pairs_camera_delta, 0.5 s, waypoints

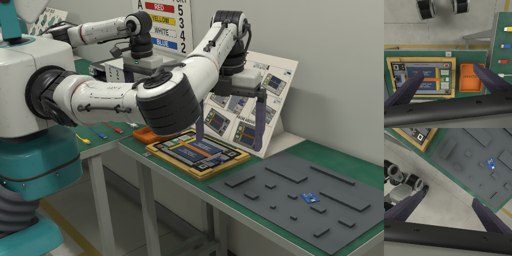R 82 26 1103, 3 90 43, 91 15 -38, 128. L -132 -56 1475, 7 92 39, -72 -22 66, 128. Base. Camera 654, -7 -92 -39

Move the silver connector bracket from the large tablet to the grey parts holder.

R: position x=-4 y=+24 z=+36 rotation rx=-0.2 ry=-29.3 rz=-12.8 | L: position x=+0 y=+0 z=+0 | base forward=+0 left=+0 turn_left=+0.0
